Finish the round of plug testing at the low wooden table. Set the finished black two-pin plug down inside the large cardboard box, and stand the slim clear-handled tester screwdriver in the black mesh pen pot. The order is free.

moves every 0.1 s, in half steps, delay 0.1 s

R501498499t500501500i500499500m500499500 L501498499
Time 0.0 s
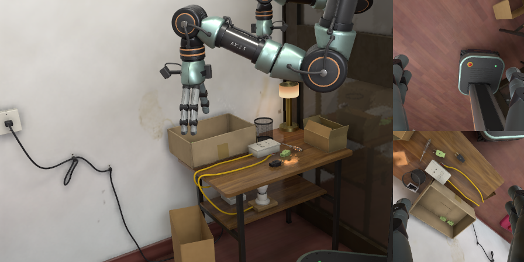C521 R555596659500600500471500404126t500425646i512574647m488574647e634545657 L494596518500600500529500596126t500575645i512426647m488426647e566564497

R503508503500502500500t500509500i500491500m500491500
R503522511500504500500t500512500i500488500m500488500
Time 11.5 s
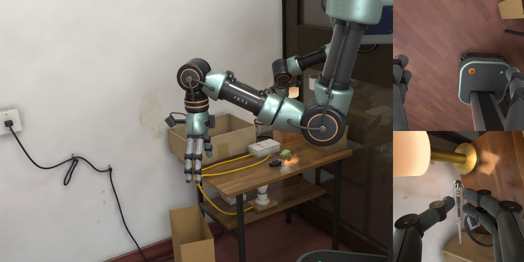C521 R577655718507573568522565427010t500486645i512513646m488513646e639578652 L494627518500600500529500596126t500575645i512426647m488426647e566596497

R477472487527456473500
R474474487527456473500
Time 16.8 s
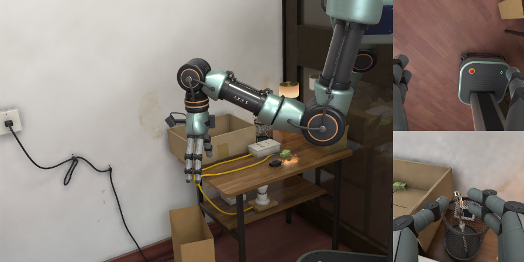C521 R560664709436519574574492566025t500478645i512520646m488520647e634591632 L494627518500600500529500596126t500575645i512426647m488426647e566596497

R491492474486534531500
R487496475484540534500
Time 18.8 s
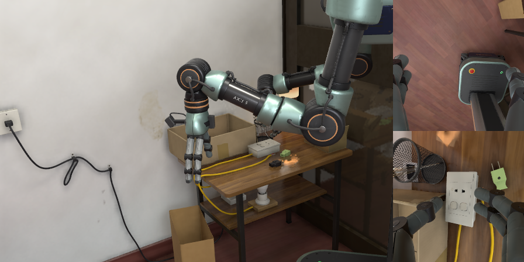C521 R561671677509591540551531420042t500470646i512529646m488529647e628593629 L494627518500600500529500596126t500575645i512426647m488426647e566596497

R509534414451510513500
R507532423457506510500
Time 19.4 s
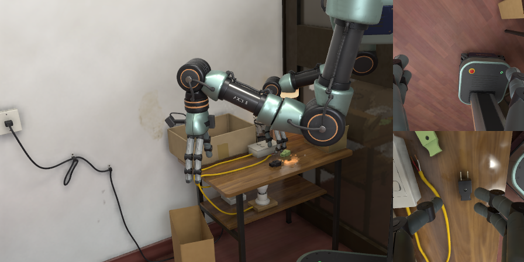C521 R562679655501600502544502410042t500470646i512529646m488529647e631592630 L494627518500600500529500596126t500575645i512426647m488426647e566596497

hold
R501498501
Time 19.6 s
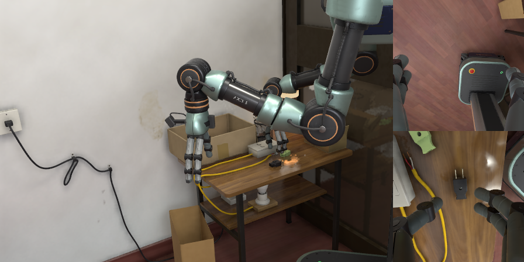C521 R561679654500600500544500410042t500470646i512529646m488529647e631592629 L494627518500600500529500596126t500575645i512426647m488426647e566596497

R501500501
R501510499
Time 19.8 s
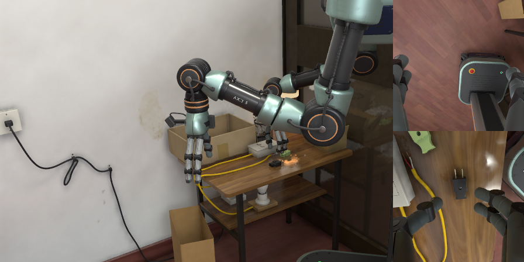C521 R562679654500600500544500410042t500470646i512529646m488529647e631592629 L494627518500600500529500596126t500575645i512426647m488426647e566596497

R501522496500498500500
R501538496500496500500
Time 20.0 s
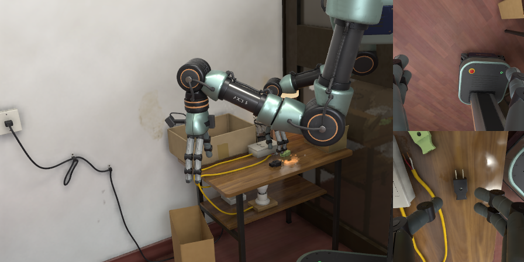C521 R562680654500600500544500410042t500470646i512529646m488529647e631592629 L494627518500600500529500596126t500575645i512426647m488426647e566596497

R501546499
R503544497501498501500
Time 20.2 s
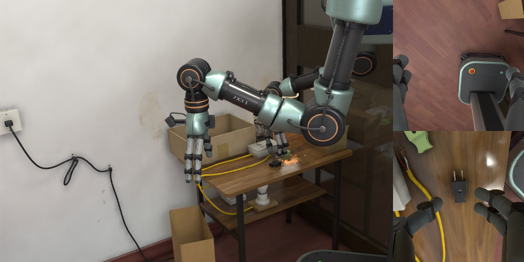C521 R562684654500600500545500411042t500470646i512529646m488529647e629593628 L494627518500600500529500596126t500575645i512426647m488426647e566596497

R503538497501498501500
R500526497500498500500
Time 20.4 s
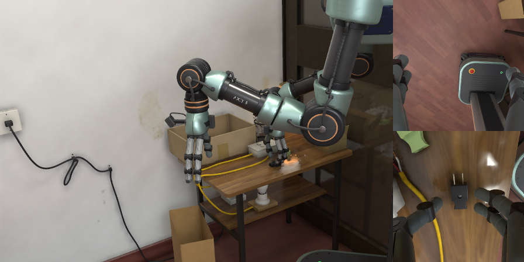C521 R562691654500600500546500411042t500470646i512529646m488529647e626594627 L494627518500600500529500596126t500575645i512426647m488426647e566596497

R499516499
R501508499
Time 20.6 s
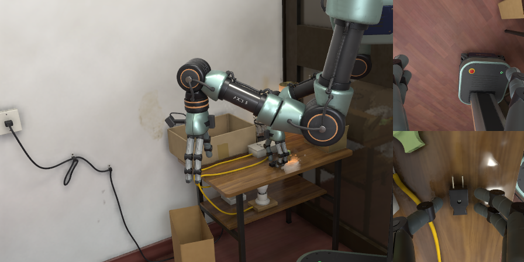C521 R562693653500600500546500411042t500470646i512529646m488529647e624594626 L494627518500600500529500596126t500575645i512426647m488426647e566596497

hold
Rt500504500i500496500m500496500
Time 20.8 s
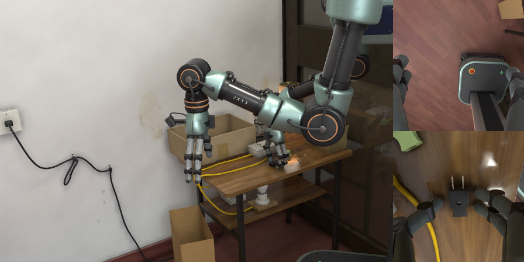C521 R562694653500600500546500411042t500470646i512529646m488529646e624594626 L494627518500600500529500596126t500575645i512426647m488426647e566596497

Rt500512500i500489500m500488500
Rt500512500i500489500
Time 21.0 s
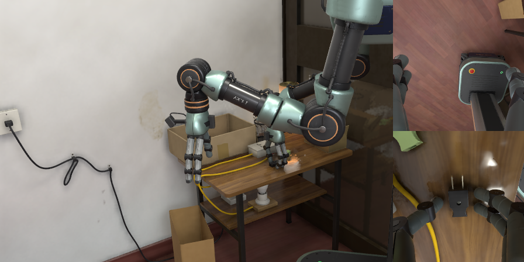C521 R562694653500600500546500411036t500473646i512526646m488526647e624594626 L494627518500600500529500596126t500575645i512426647m488426647e566596497

Rt500508500i500493500m500492500
R503500500t500506498i500496499m500496499
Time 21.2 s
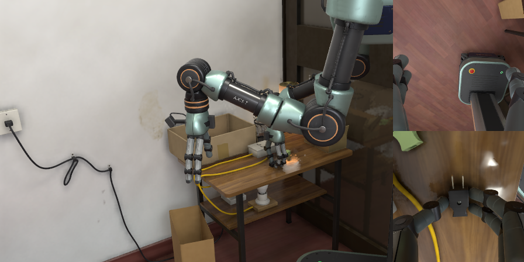C521 R561694653500600500546500411024t500479646i512520646m488520647e624594626 L494627518500600500529500596126t500575645i512426647m488426647e566596497

R503492500t500510497i500493498m500494498
R503482500t500513495i500490497m500491497
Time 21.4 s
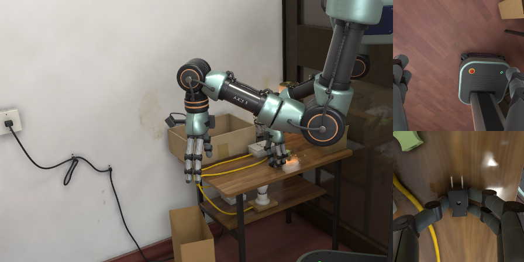C521 R562693653500600500546500411021t500481645i512519646m488519646e624594626 L494627518500600500529500596126t500575645i512426647m488426647e566596497

R501464499
R503452497t500512496i500490497m500490497
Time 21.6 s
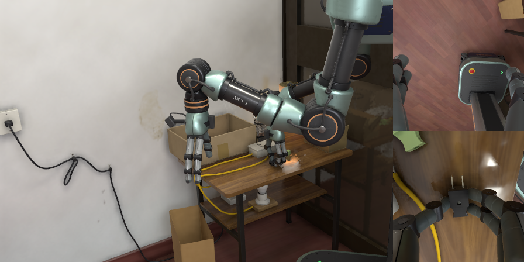C521 R562691654500600500546500411020t500482645i512519646m488519646e625594626 L494627518500600500529500596126t500575645i512426647m488426647e566596497

R501450496
R500458497i500490497
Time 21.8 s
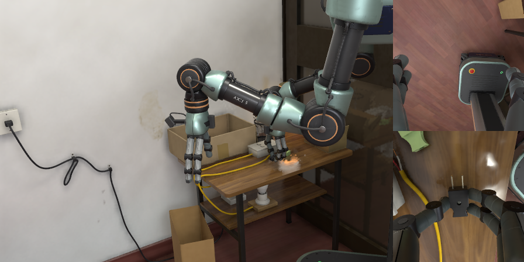C521 R562685653500600500546500411020t500482645i512519646m488518646e629593627 L494627518500600500529500596126t500575645i512426647m488426647e566596497

R500474497
R501492499
